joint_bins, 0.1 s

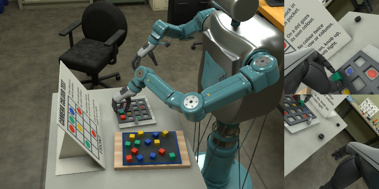R joints -3 52 11 144 44 -93 35, 353 -323 78, -11 0 -99, 99 0 -11, 96, tips 15 -12 123, 21 106 124, 4 106 125. L joints 72 3 -77 78 28 -80 69, 560 -49 36, 0 0 -100, -100 7 0, 14, tips 15 -27 124, 16 -67 126, 6 -43 71. Torso joints 301. Base. Camera 837 1112 1024, -25 -76 -60, -95 30 2

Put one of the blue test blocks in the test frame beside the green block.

128 128 128 128 128 128 128 255 128 128 128 128 128 128 128 128 128 129 128 129 129 129 127 128 36 128 128 128 128 128 128 128 128 129 128 128 128 128
